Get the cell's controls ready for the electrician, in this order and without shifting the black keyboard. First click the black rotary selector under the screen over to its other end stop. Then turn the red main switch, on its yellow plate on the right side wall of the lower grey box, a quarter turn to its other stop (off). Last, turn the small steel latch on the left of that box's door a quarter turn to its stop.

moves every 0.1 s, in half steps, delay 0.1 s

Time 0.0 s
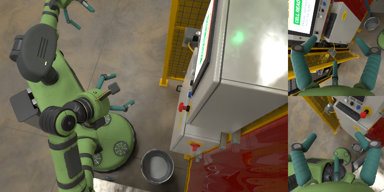C569 R470652309549567556581488443102e445663228 L436663396573555458433542439102e383687461

hold
L514506503497500497500
L538514508491498493496
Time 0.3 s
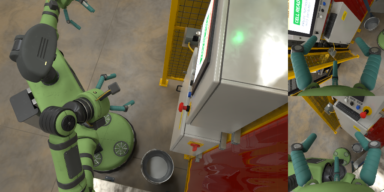C569 R470652309549567556581488443102e445663228 L436663396572555458433542439102e383687461

L571528516483496485500
L604540522475496480492
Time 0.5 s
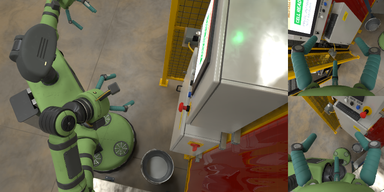C569 R470651309549567556581488443102e445663228 L439664397574552457434542438098e383689461

L628548523467494477500
L642550519460492476496
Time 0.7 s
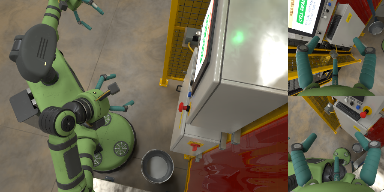C569 R470651309549567556582488443102e445663228 L447667398577545455437541434093e383695461

L648550512453490474500
L650546507448488474496
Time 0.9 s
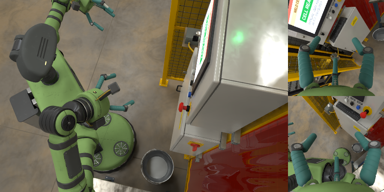C569 R470651309549567556582488443102e445663227 L458670400580536452440537429089e384703460

L652542502440486475500
L651540498434482477496
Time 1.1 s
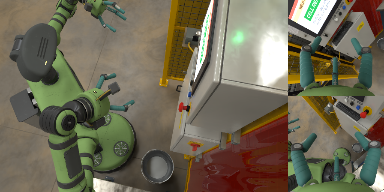C569 R470651309549567556581488443102e445663228 L469674400583523450445531423085e387712459

L652540496430480483500
L652540491427480491496
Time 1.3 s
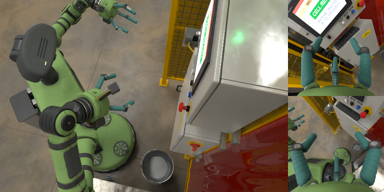C569 R470651309549567556581488443102e445663228 L481677400586510451450520416080e392721455

L651542488428480497500
L651546483429480506496
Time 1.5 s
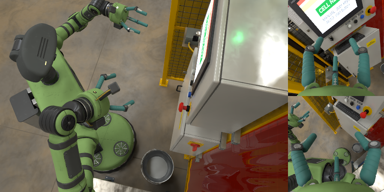C569 R470651309549567556581488443102e445663228 L493679400589499454454505411076e398730449

L650550481431480516500
L649554479434480523496
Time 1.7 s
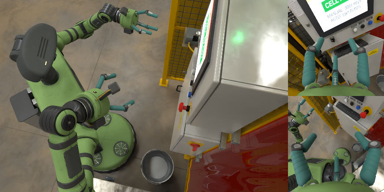C569 R470652309549567556581488443102e445662228 L504683399591492459459487410072e405737442

L641554479441480529500
L627554478448480530496
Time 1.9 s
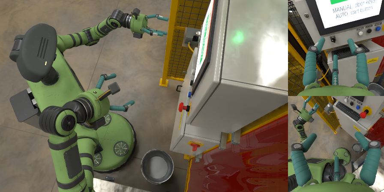C569 R470652309549567556581488443102e445662228 L515687398593491465464470412068e413741433

L605546481458482528500
L580538484467486525500
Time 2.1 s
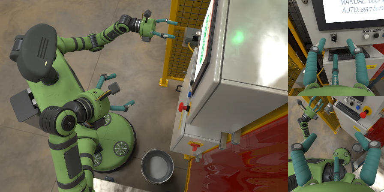C569 R471652309549567556581488443102e445662228 L525691397596494471471455415063e420743424

L554524489477490518500
L530514494
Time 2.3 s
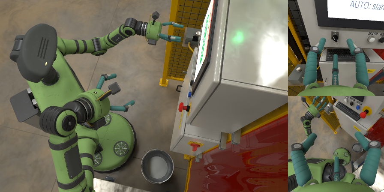C569 R471652309549567556581488443102e445662228 L531694395597497475477446419063e425743418

hold
hold
